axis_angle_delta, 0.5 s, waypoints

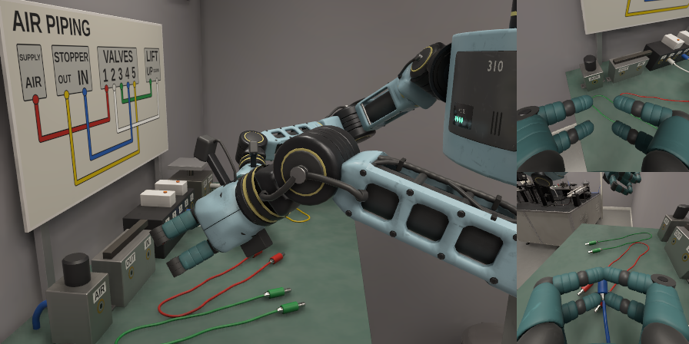R 473 -121 83, 5 92 -39, 100 -5 -1, 0, tips 19 -4 110, 19 6 110, -19 9 110, -19 -10 110. L 599 170 152, 65 -50 -58, -61 -79 0, 22, tips 19 19 109, 19 -19 109, -19 -19 109, -19 19 109. Base. Camera 561 695 380, -11 -96 -25, -99 11 0

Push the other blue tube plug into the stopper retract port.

right position: 7.7 9.4 -0.3; rotation: 0.00 -0.01 -1.00 38.1; thumb: 0.0 0.9 -0.7; index: 0.0 -1.4 -1.2; middle: 0.0 -1.4 -1.1; ring: 0.0 1.4 -1.1
left position: 0.0 0.0 0.0; gripper: 2.2; thumb: 0.0 0.0 0.0; index: 0.0 0.0 0.0; middle: 0.0 0.0 0.0; ring: 0.0 0.1 0.0
base: 0.0 0.0 0.0
